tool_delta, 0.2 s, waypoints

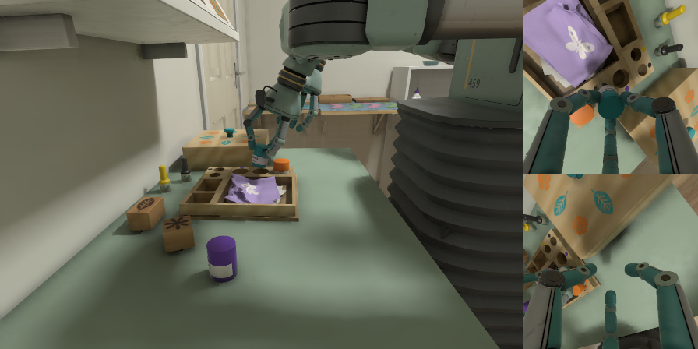R 76 142 784, -37 93 -10, 90 38 22, 47, tips 0 -32 147, 27 16 146, -27 16 146. L -4 175 648, -41 91 4, -91 -41 8, 32, tips 0 24 146, 22 -12 146, -20 -12 146. Base. Camera 261, -1 35 94, 100 3 0

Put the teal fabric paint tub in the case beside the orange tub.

R500500500500500500501t500500500i500500500m500500500 L502496509503502500485t500488495i484510492m515508492 B500500500
